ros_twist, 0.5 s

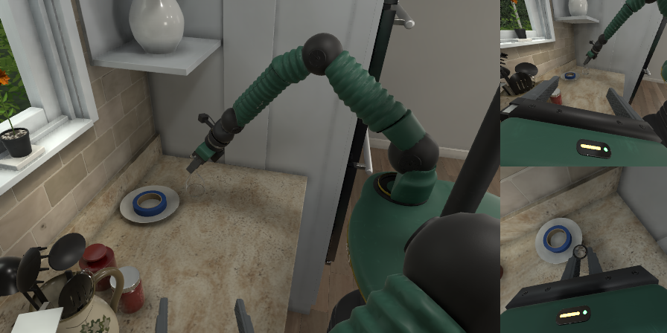R 653 -405 149, 55 -21 -81, -35 -94 1, 17. L 476 210 308, 30 -93 -21, -94 -26 -21, 110. Base. Camera 382 528 805, 7 -82 -56, -99 -11 3

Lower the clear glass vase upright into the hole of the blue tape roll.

right_twist: {linear: {x: 0.214, y: 0.081, z: 0.002}, angular: {x: -0.01, y: 0.00, z: 0.27}}
right_gripper: {position: 0.008}
left_twist: {linear: {x: 0.000, y: -0.001, z: 0.000}, angular: {x: 0.00, y: 0.00, z: 0.00}}
left_gripper: {position: 0.110}
cmd_vel: {linear: {x: 0.000, y: 0.000}, angular: {z: 0.000}}
